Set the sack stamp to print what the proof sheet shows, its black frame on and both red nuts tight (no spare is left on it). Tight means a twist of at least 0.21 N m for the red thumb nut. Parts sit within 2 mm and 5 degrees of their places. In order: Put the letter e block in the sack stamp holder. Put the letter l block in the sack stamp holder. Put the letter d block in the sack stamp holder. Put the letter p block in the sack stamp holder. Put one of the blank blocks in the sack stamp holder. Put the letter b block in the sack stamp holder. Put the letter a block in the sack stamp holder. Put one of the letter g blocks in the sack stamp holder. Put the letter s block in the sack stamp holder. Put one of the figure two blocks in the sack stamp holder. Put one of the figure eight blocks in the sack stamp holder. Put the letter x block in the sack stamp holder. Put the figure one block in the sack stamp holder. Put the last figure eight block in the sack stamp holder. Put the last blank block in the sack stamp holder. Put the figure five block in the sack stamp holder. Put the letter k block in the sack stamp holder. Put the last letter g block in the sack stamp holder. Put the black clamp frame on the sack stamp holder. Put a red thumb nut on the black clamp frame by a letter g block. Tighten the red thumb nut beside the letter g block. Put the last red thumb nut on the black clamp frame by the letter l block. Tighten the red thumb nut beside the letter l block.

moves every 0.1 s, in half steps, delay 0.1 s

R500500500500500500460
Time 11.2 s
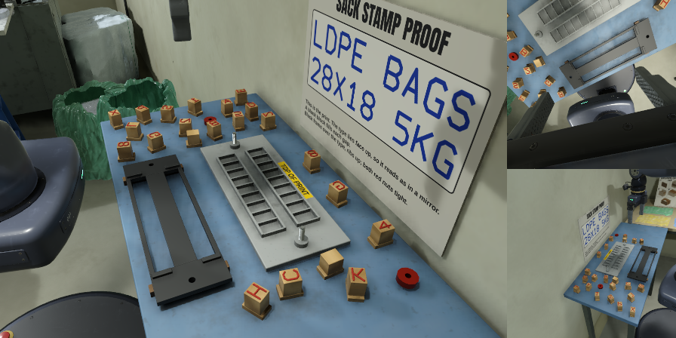C537 R477540383500600500519500402110e395467369

R500502507500500500460
R503504518500500500460
R506510541500498500460
R510520566500498500460
R512532590500498500460
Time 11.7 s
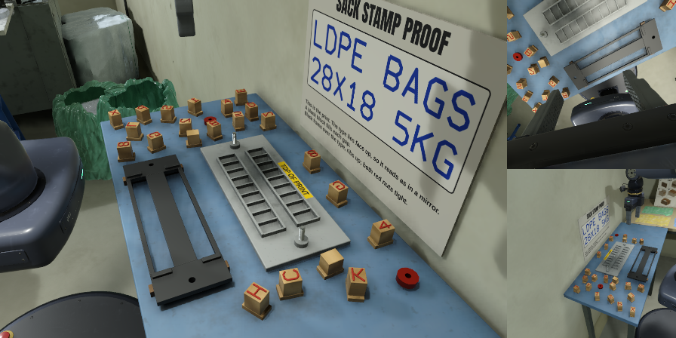C537 R478542389500600500520500402077e396467370

R512542605500498500460
R512546609503496499500
R513546608503496499500
R515550604
R519554602502496501500
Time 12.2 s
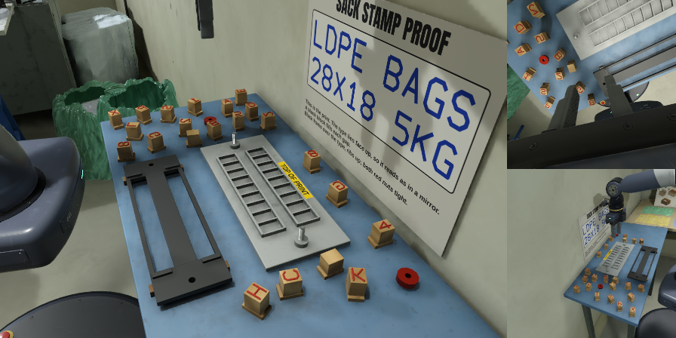C537 R481554417500600499522499402033e410469377

R520558600
R517558596501498498500
R516560595501496498500
R516562595
R516566591503498499500
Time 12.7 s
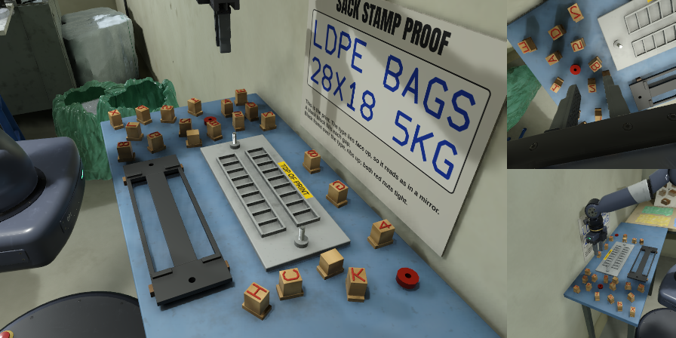C537 R486570445500600499525499403032e425476394

R515568585503496499500
R512568582
R512568579503496499500
R514568575
R516568572500496500500
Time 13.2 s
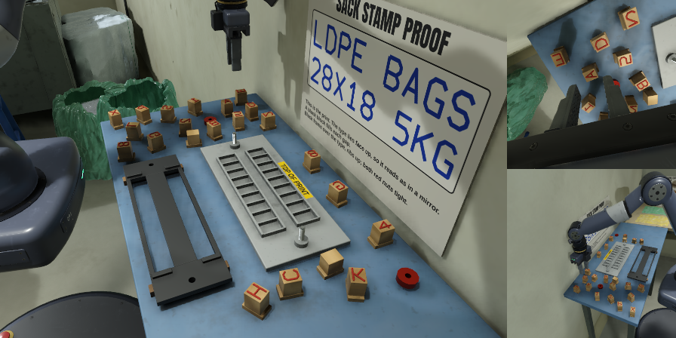C537 R490589468500600500528500404032e437489412

R511562560
R506550541503498499500
R503534523
R500522512
R500512504
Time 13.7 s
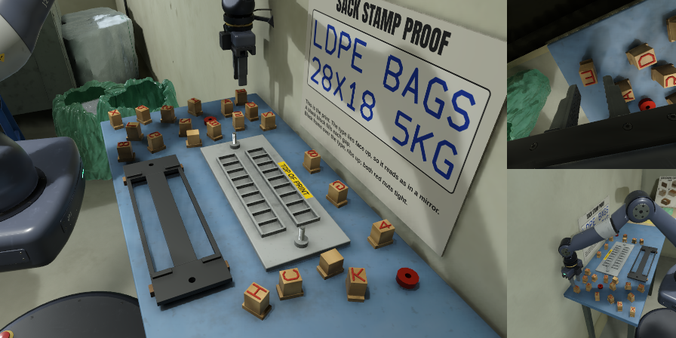C537 R492602480500600500530500405032e443503424

hold
hold
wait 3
R498496496
hold
hold
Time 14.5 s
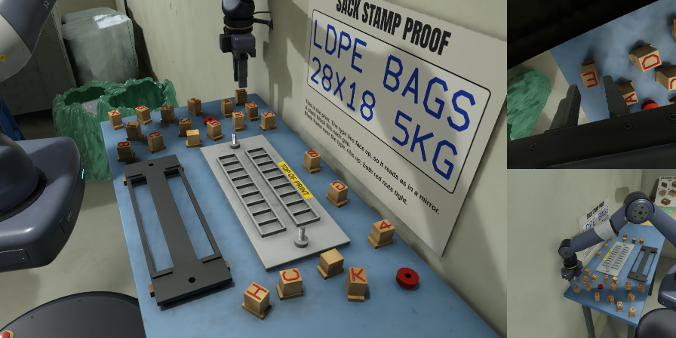C537 R492603481500600500530500405032e443504424

R499500497
R501510498
R501522498
R500534500
R500540500500498500500
R498534499
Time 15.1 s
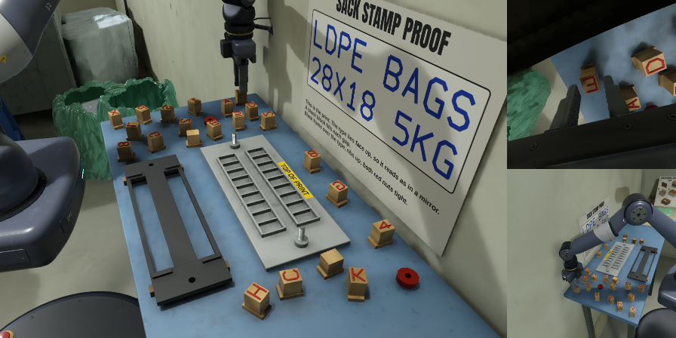C537 R492608481500600500530500405032e445506426

R499522497500500500477
hold
hold
R498498499
R498496499
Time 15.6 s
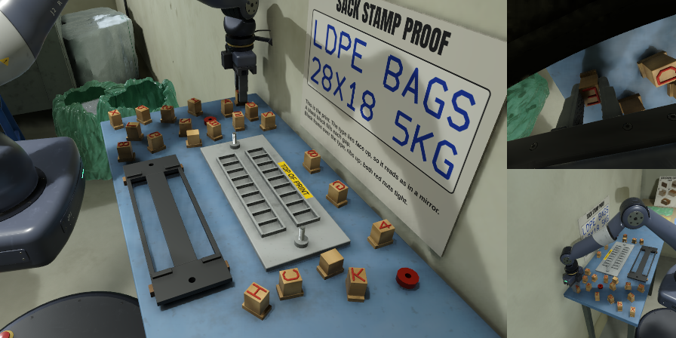C537 R492614481500600500531500405021e446509427

R498484499
R498470499
R498456499
R499446497
R502446485498500499500
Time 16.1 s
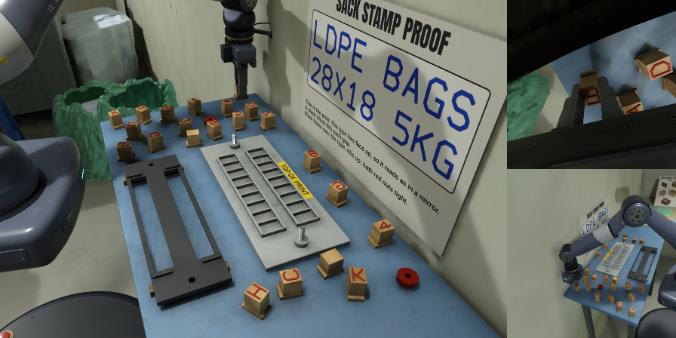C537 R492608481500600500531500405021e445506426

R505456468
R512472440498498496500
R520486412496498495500
R526494390496498495500
R530496378494496494500
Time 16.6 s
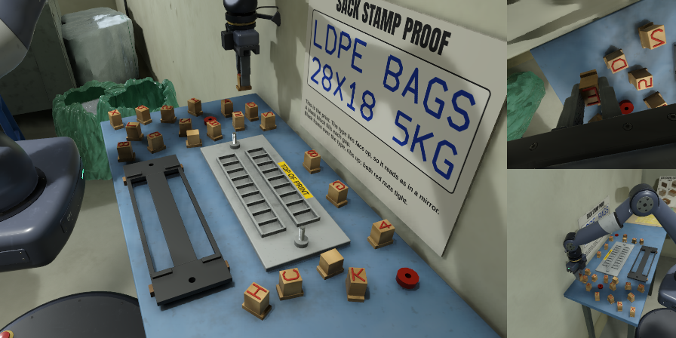C537 R495599469502600498531498405021e443497418

R531498372495496492500
R528498375495498492500
R525498375492498493500
R525498371492496493500
R525496371494496494500
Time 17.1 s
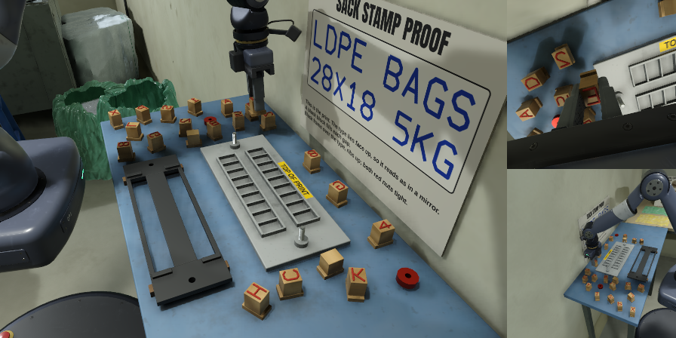C537 R503599435508599494534491406021e443488402

R527494372495498492500
R527496372493498491500
R527498372492496493500
R523500390494496494500
R518502415496498495500
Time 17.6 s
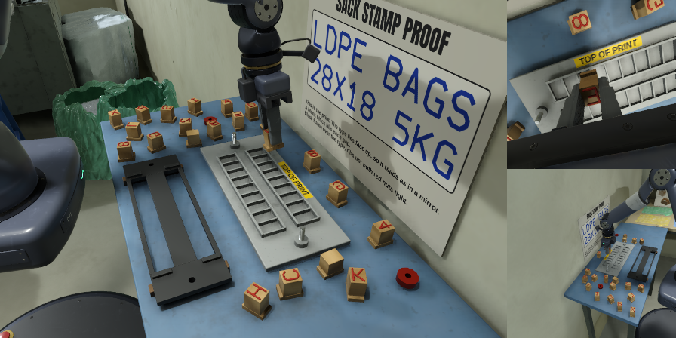C537 R510598401514598489536485408021e443483386

R512502444498500496500
R508502467
R504500486
hold
hold
